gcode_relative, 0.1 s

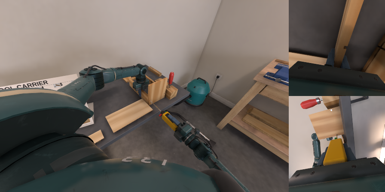R 458 118 47, 36 93 0, 0 0 -100, 42. L 561 392 27, 1 0 -100, 93 -36 1, 15. Base. Head 34 43. Camera 95 45 548, 60 41 -68, 57 -82 0

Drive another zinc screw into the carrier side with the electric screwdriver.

T1 G91 G1 X0.4 Y0.7 Z0.1 A0.0 B0.0 C0.0 S32.0
T2 G91 G1 X0.0 Y0.0 Z0.0 A0.0 B0.0 C0.0 S0.8
